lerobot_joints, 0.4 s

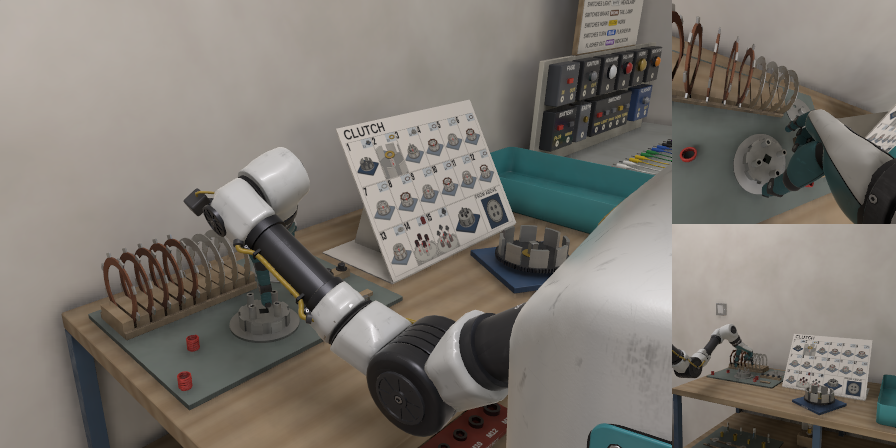R joints 46 7 77 -16 -88 33, 628 -350 82, 0 0 -100, 76 -65 0, 62, tips 15 -6 125, 15 99 125, 6 43 74, -10 40 66, -22 39 60. Torso joints 296. Base. Camera 31 244 512, 56 -74 -37, -80 -60 -1
{"j1.pos": 46.0, "j2.pos": 7.1, "j3.pos": 77.1, "j4.pos": -15.9, "j5.pos": -88.5, "j6.pos": 33.0, "grip.pos": 65, "thumb_x.pos": 15.3, "thumb_y.pos": -5.8, "thumb_z.pos": 124.5, "index_x.pos": 15.2, "index_y.pos": 98.9, "index_z.pos": 125.4, "middle_x.pos": 6.2, "middle_y.pos": 43.3, "middle_z.pos": 74.1, "ring_x.pos": -10.0, "ring_y.pos": 40.3, "ring_z.pos": 66.0, "little_x.pos": -21.5, "little_y.pos": 39.2, "little_z.pos": 59.5, "t1.pos": 295.5, "forward.pos": 0.0, "left.pos": 0.0, "turn_left.pos": 0.0}

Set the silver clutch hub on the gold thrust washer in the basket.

{"j1.pos": 45.3, "j2.pos": 7.0, "j3.pos": 76.5, "j4.pos": -16.0, "j5.pos": -87.3, "j6.pos": 33.4, "grip.pos": 65, "thumb_x.pos": 15.3, "thumb_y.pos": -5.9, "thumb_z.pos": 124.5, "index_x.pos": 15.3, "index_y.pos": 99.1, "index_z.pos": 125.4, "middle_x.pos": 6.2, "middle_y.pos": 43.4, "middle_z.pos": 74.2, "ring_x.pos": -10.0, "ring_y.pos": 40.6, "ring_z.pos": 65.9, "little_x.pos": -21.2, "little_y.pos": 39.3, "little_z.pos": 59.6, "t1.pos": 295.5, "forward.pos": 0.0, "left.pos": 0.0, "turn_left.pos": 0.0}
